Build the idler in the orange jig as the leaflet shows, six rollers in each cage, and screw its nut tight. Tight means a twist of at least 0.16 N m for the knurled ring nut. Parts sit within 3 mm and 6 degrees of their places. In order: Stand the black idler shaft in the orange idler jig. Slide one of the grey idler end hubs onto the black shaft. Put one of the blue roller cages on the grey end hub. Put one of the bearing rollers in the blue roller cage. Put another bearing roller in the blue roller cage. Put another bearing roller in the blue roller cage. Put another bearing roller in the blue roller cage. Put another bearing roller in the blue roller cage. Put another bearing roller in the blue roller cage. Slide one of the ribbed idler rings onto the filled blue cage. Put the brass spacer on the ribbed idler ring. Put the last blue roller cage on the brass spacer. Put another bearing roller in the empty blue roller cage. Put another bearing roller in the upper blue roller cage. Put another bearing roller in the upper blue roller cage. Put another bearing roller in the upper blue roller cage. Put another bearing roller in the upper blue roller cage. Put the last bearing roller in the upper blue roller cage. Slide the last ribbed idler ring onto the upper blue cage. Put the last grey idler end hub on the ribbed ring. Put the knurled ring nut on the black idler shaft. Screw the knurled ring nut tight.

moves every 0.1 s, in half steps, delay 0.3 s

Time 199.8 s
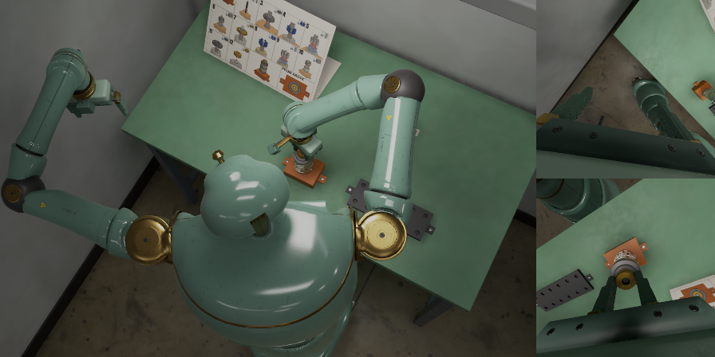C570 R489883407501600504430498571033e546783401 L367822415500600503600500501110e337792353

R500500498500428500500
R500500498500404500500
R500500500500394500500
R500500500500394500500
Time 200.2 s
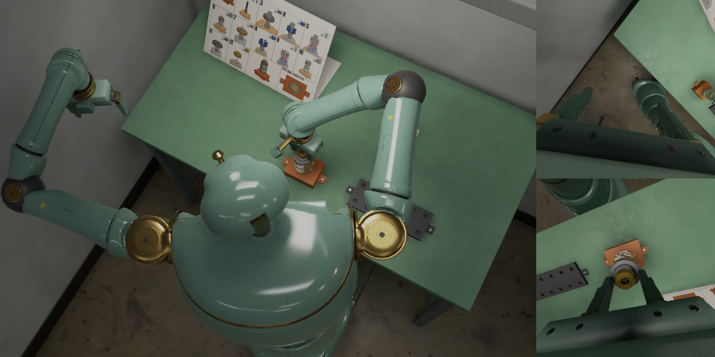C570 R489883407500600504416498553044e547784401 L366822415500600503600500501110e337792353

R500500500500394500500
R502500498500394500500
R500500498500394500500
R500498500500394500500
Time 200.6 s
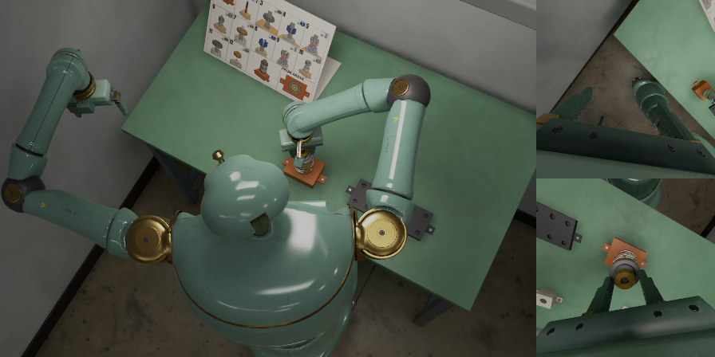C570 R489883407497600503403498477044e550789402 L367822415500600503600500501110e337792353

R500500500500392500500
R500500500500392500500
R502500498500394500500
R502500498502394500500
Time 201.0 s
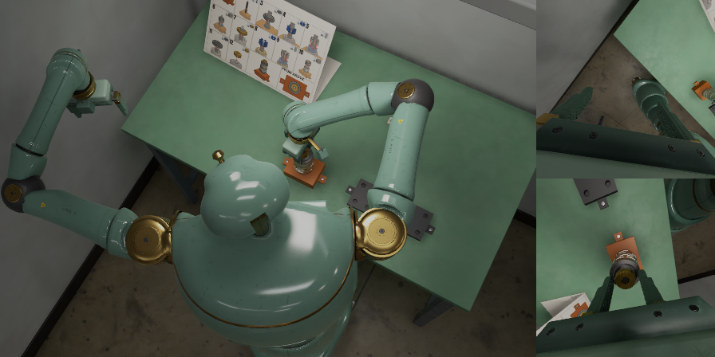C570 R489883407495600500450497414044e553794401 L367822415500600503600500501110e337792353

R500500498502394500500
R500498500500394500500
R500500500500392500500
R500500500500394500500
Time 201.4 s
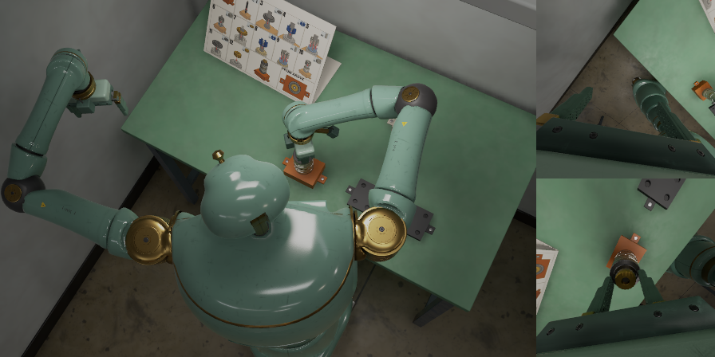C570 R490883407497600497528498404044e556799401 L367822415500600503600500501110e337792353

R500500500500394500500
R500500500500394500500
R500500498500394500500
R500498498502394500500
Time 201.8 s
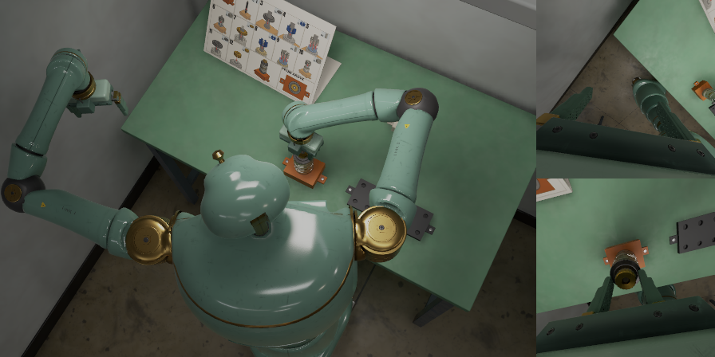C570 R490883408500600495589498455044e557803400 L367822415500600503600500501110e337792353

R500500498500394500500
R500500500500394500500
R500500500500394500500
R502498500500392500500
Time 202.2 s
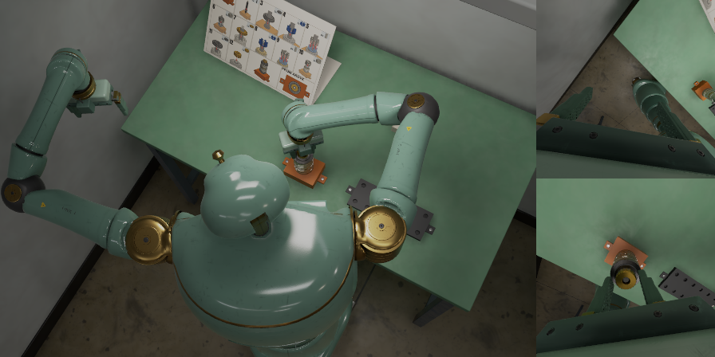C570 R489883408504600497594497534044e558807399 L367822415500600503600500501110e337792353

R500500500500392502500
R500500500500402502500
R500500498500440500500
R500500498500480500500
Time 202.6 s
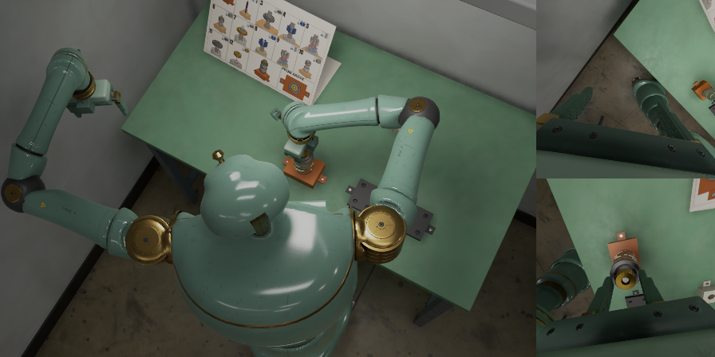C570 R489883408505600501539498592044e559811399 L366822415500600503600500501110e337792353

hold
hold
R500498500500520500460
R500500500500544500460
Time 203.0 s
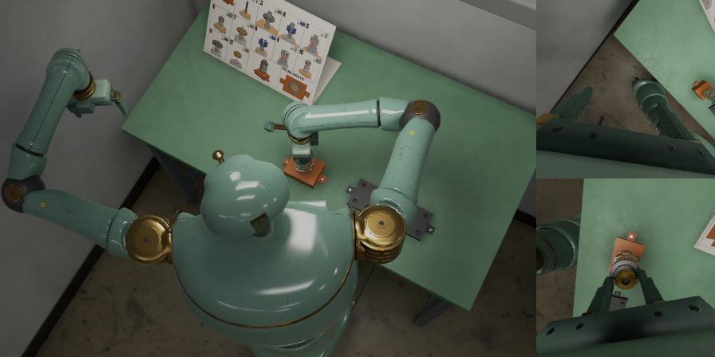C570 R489884408504600502503498600044e560813398 L366822415500600503600500501110e337792353

R500500500500572500467e496480506
R500500500500594500500
R500500500500604500500
R500500500500608500500
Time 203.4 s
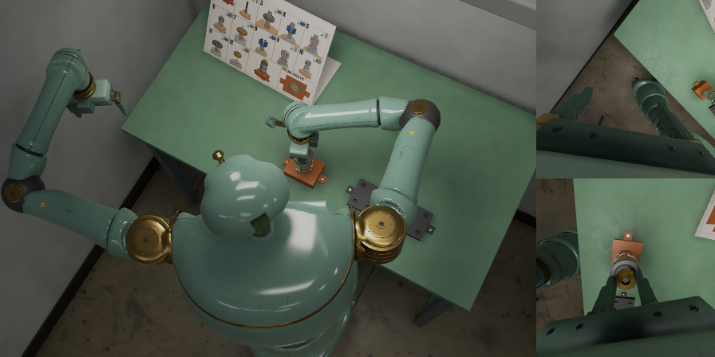C570 R489883408504600501526498597033e560813398 L367822415500600503600500501110e337792353

R500500500500606500500
R500500500500606500500
R500500500500608500500
R500500500500608500500
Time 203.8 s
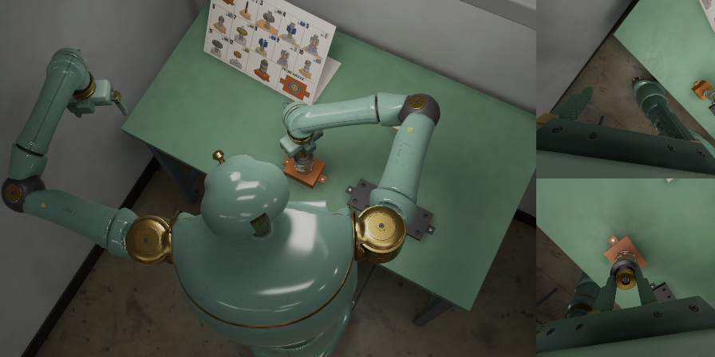C570 R489884408504600498587498550033e559808399 L367822415500600503600500501110e337792353

R500500500500606500500
R498500500500606500500
R498500500500606500500
R498500498500606500500
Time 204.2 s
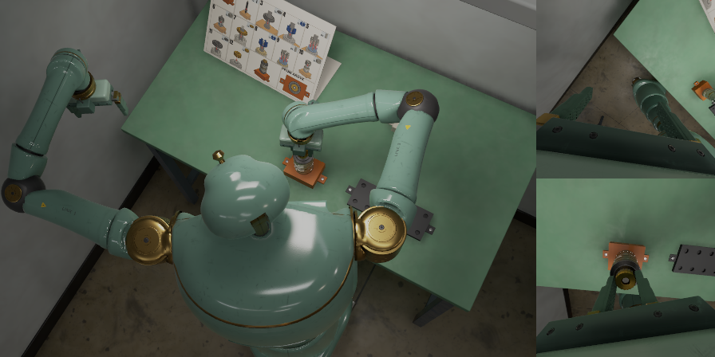C570 R490884408501600496596498471033e557804400 L367822415500600503600500501110e337792353

R500500498500606502500
R500500498500608502500
R498500500500608500500
R498500500500606500500
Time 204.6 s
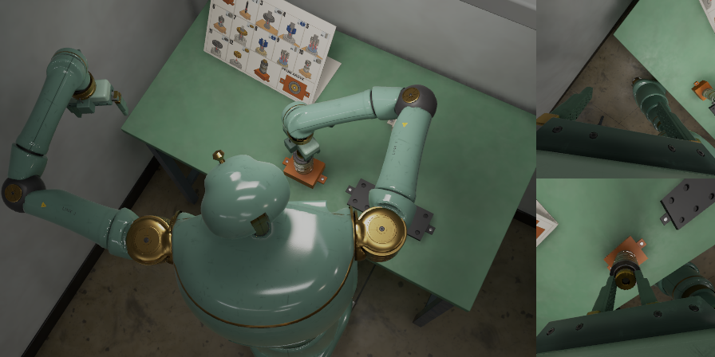C570 R490884407498600497545498411033e556800401 L367822415500600503600500501110e337792353

R500500500500608500500
R500500500500606500500
R500500500500606500500
R500500500500608500500
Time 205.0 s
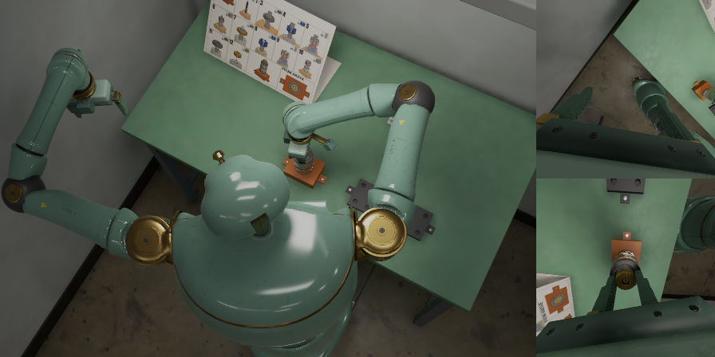C570 R490884407496600499465498406033e554796401 L367822415500600503600500501110e337792353

R500500500500606500500
R500500500500604500500
R500500500500606500500
R500498500500608500500
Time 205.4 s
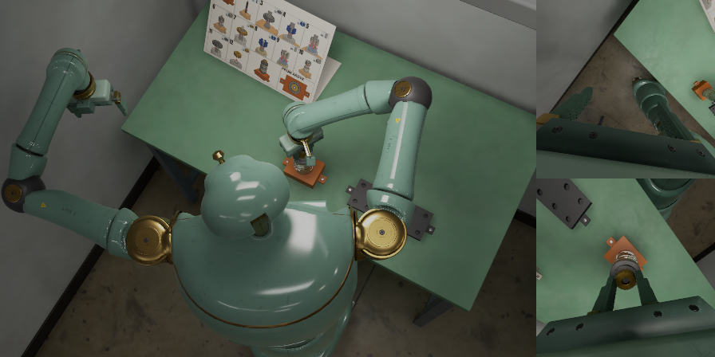C570 R489884407497600503408498461033e552792401 L367822415500600503600500501110e337792353

R500498500500606500500
R500498500502600500500
R500498500502562500500
R500498500500520500500
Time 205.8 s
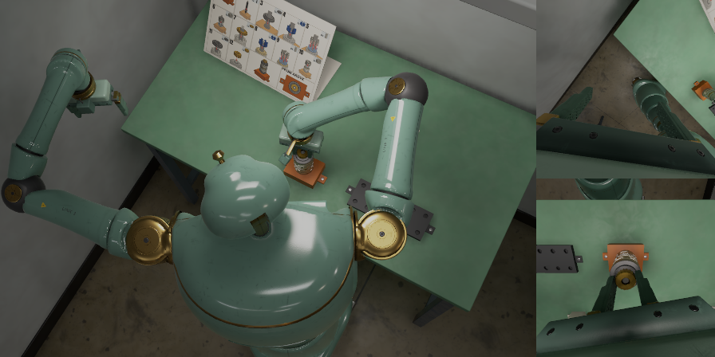C570 R489884407500600504408498540033e549787402 L367822415500600503600500501110e337792353

hold
hold
R500498500500480500514
R500498500500458500511
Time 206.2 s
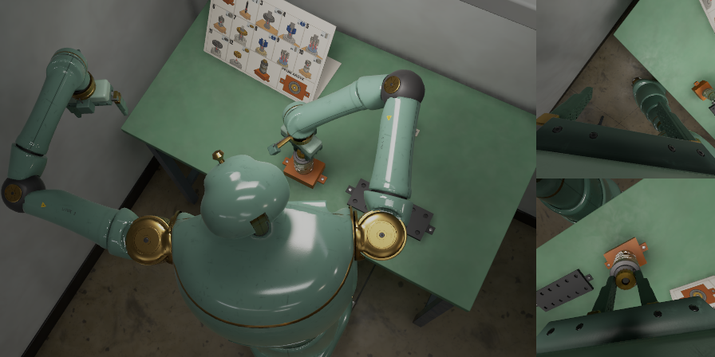C570 R489884407501600504429498571033e547784402 L366822415500600503600500501110e337792353

R500498500500428500500
R500500498500404500500
R502500498500396500500
R502500498500392500500
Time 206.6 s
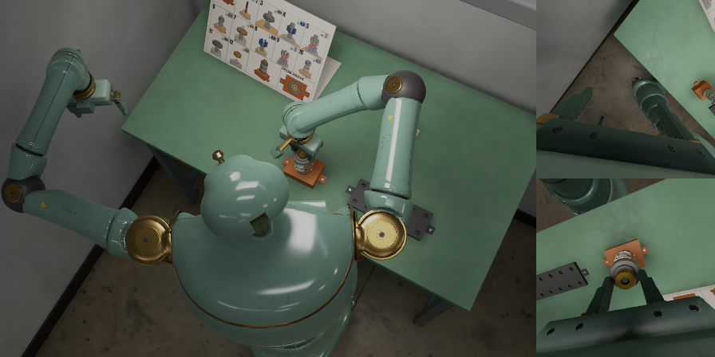C570 R489884407500600504415498553044e547785402 L366822415500600503600500501110e337792353

R500500500500392500500
R500500500500390500500
R500500500500392500500
R498500500500392500500
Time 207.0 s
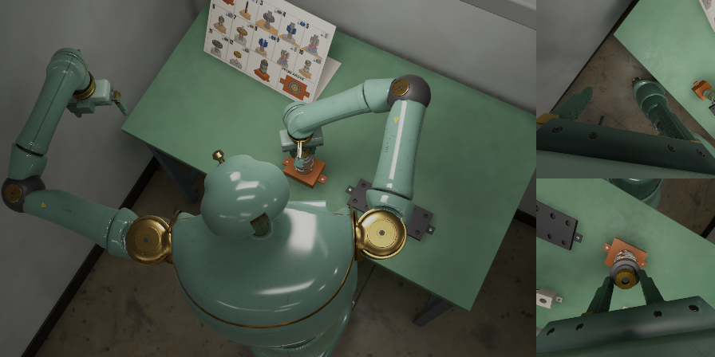C570 R489884407497600503403498476044e551790401 L367822415500600503600500501110e337792353

R500500498500392500500
R500500498500392500500
R500500500500394500500
R500500500500392500500
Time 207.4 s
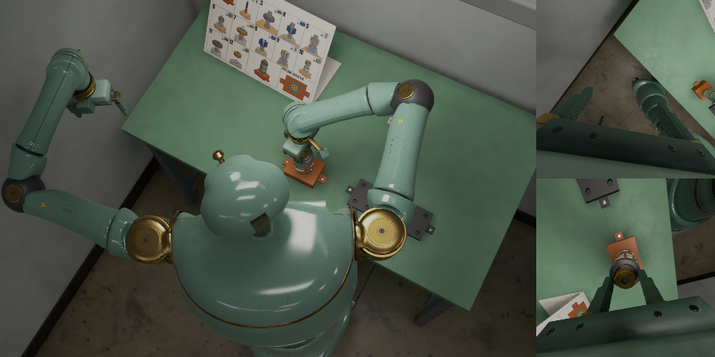C570 R489884407495600500452498412044e553795401 L367822415500600503600500501110e337792353

R500500500500390500500
R500500500502390500500
R502500500502392500500
R502500500500392500500
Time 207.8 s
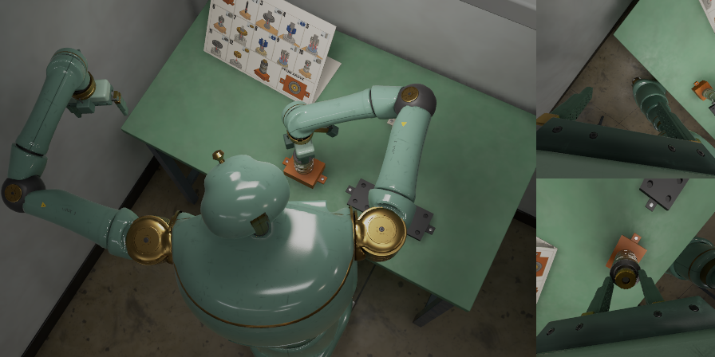C570 R490884407497600496532497405044e555799401 L367822415500600503600500501110e337792353

R500500498500392500500
R500500498500392500500
R500498500500390500500
R500498500500400500500
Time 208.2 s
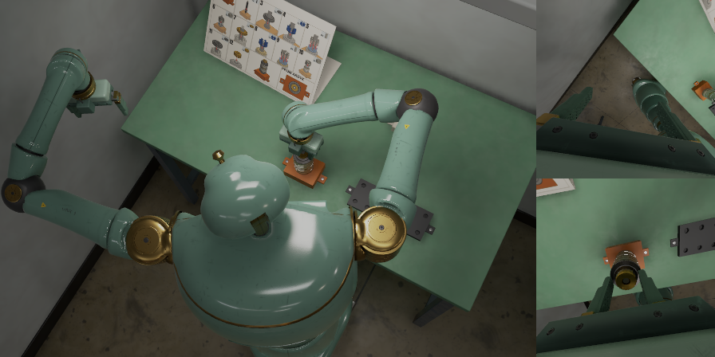C570 R490884408501600495591498459044e557803400 L367822415500600503600500501110e337792353

R500500498500438500500
R500500498500478500500
hold
hold
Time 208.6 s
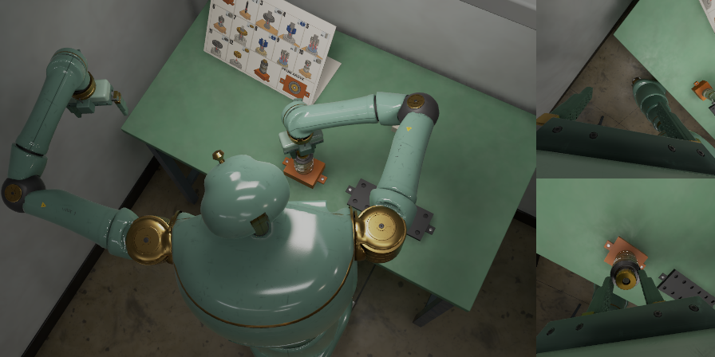C570 R489884408504600497594497533044e558807399 L367822415500600503600500501110e337792353

R500500500500520500460
R500500500500544500460
R502500500500572500460
R500500498500596500490
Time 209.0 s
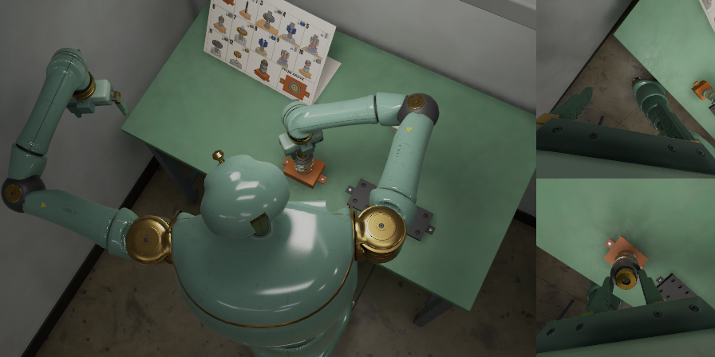C570 R489884408504600497594497535044e558808399 L367822415500600503600500501110e337792353

R500498498500608500490
R500498498500610500490
R500498498500610500500
R500498498500610500500
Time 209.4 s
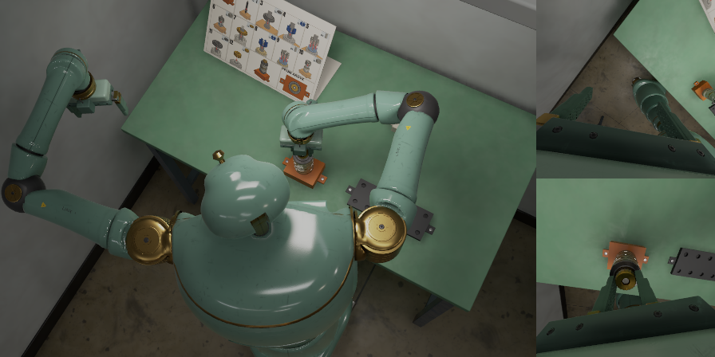C570 R490884408501600496597498476033e558806400 L367822415500600503600500501110e337792353

R500498498500610500500
R498498498500610500500
R498500500500610500500e488476503
R498500500500610500500
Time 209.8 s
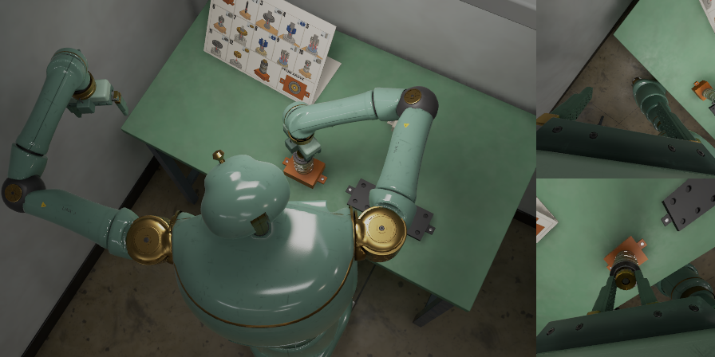C570 R490884407497600496547498412033e557801400 L367822415500600503600500501110e337792353

R500500500500610500500
R500500500500606500500
R500500500500592500500
R500498500500574500500
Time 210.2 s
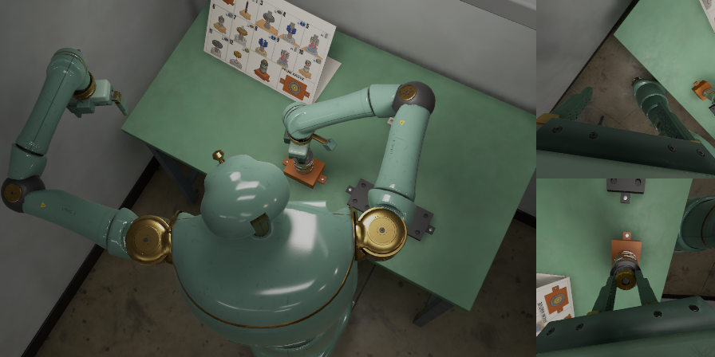C570 R490884407496600499466498406033e554797401 L367822415500600503600500501110e337792353

R500498500500548500500
R498498500500530500500
R500498500500522500500
R500498500500520500500
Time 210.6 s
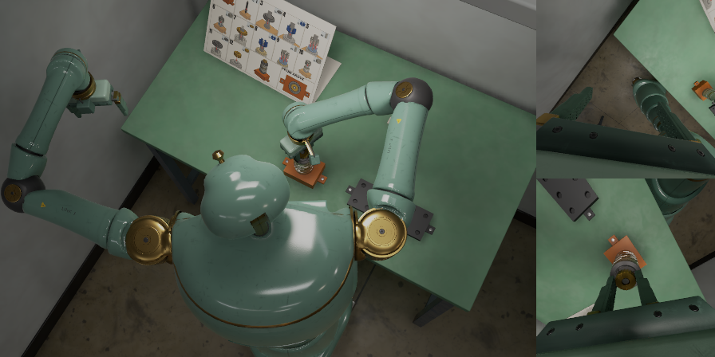C570 R489884407496600502417498445033e552793401 L367822415500600503600500501110e337792353

R500500500500520500500
R498500500500520500500
R500500500500520500500
R500500500500520502500
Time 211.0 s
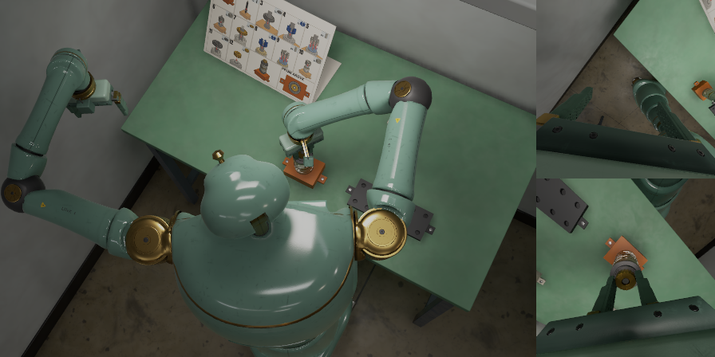C570 R489884407497600503408498460033e552792402 L367822415500600503600500501110e337792353

R500500500500520502500
R500500500500520500500
R500500500500522500500
R500500500500522500500
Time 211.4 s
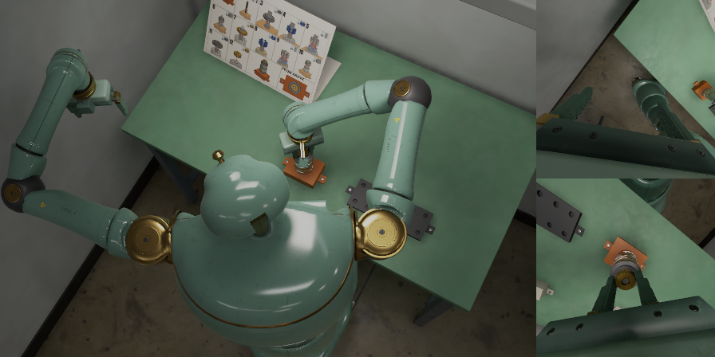C570 R489884407497600503403498475033e551791402 L367822415500600503600500501110e337792353

R500500500500520500500
R500498500500520500500
R500500500500520500500
R500500500500520500500
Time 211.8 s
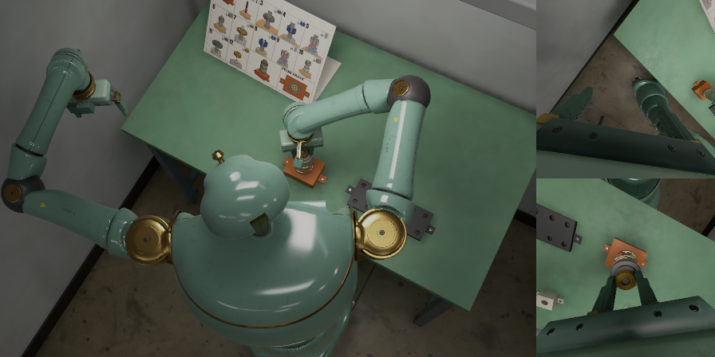C570 R489884407498600504400498491033e551790402 L366822415500600503600500501110e337792353

R500500500500520500500
R500498500500520500500
R500498500500522500500
R500498500500520500500
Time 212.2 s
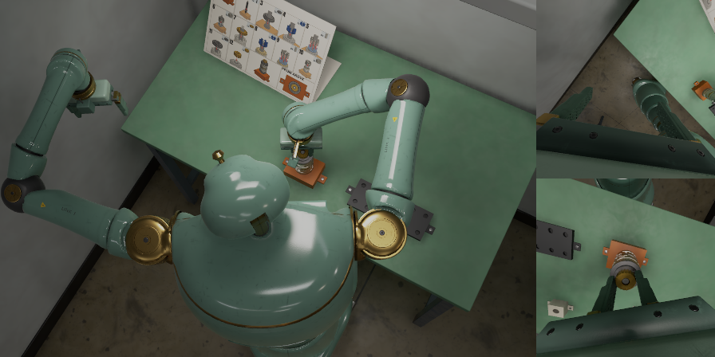C570 R489884407498600504400498506033e550789402 L367822415500600503600500501110e337792353

R500498500500514500500
R500498502500510500500
R500498502500508500500
R500498502502508500500
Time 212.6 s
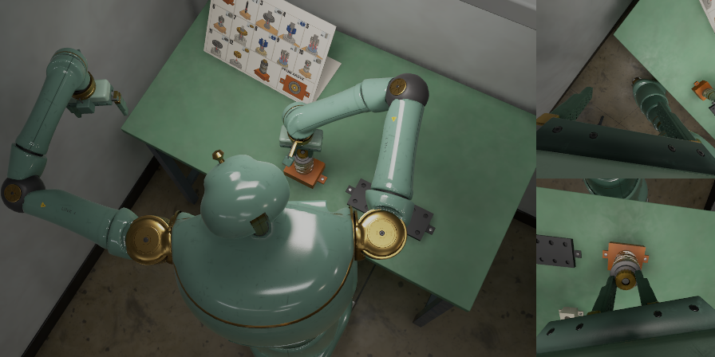C570 R489884407499600504402498520033e549788402 L367822415500600503600500501110e337792353

R500498500502508500500
R500498500500508500500
R500498500500508500500
R500498502500508500500
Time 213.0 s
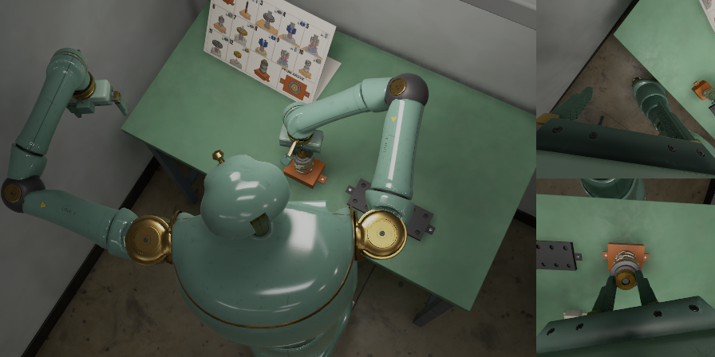C570 R489884407499600504403498526033e549788402 L367822415500600503600500501110e337792353

R500500500500498500500
hold
hold
hold
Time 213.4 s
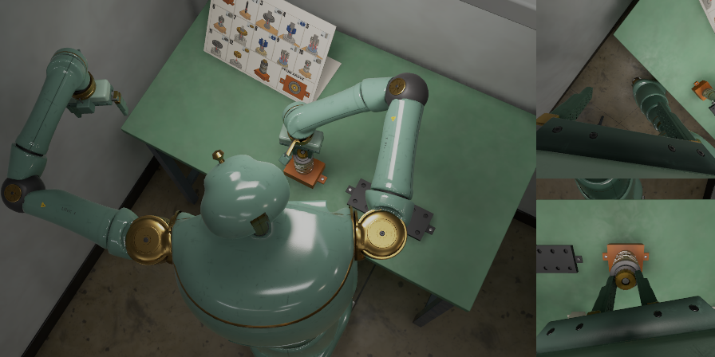C570 R489884407499600504405498530033e549788402 L367822415500600503600500501110e337792353

hold
R500500498500498500525
hold
R500500500500500500500
hold
R500492498
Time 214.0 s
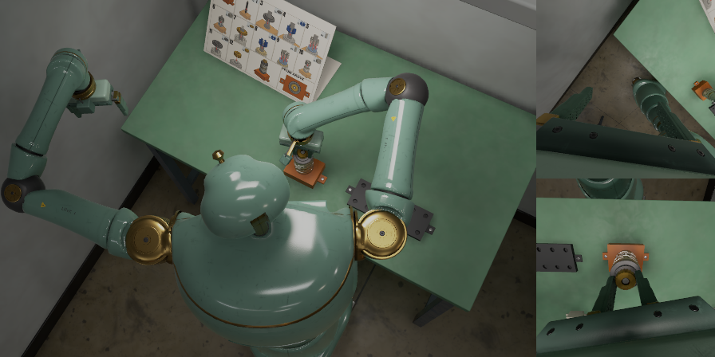C570 R489884407499600504404498528044e549788402 L367822415500600503600500501110e337792353

R500482498
R504466500
R512450499
R526446497
